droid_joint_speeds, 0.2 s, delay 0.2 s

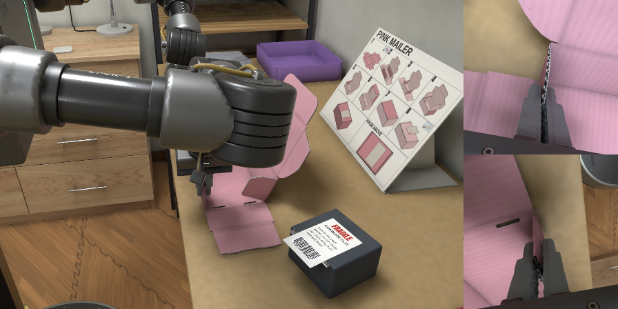R joints 81 16 -100 111 -66 -14 96, 423 -33 42, 1 25 -97, -100 9 1, 7. L joints 88 20 -117 117 -68 -48 4, 527 150 52, 58 -2 -82, -4 -100 -1, 3. Torso joints 715. Base. Camera 305 -772 585, 20 83 -52, 97 -24 0

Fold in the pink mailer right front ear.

[0.00, 0.00, 0.00, -0.01, 0.00, 0.00, 0.00, 0.95, -0.02, 0.00, -0.01, -0.01, 0.01, -0.02, 0.00, 0.96, 0.000, 0.000, 0.000, 0.00]
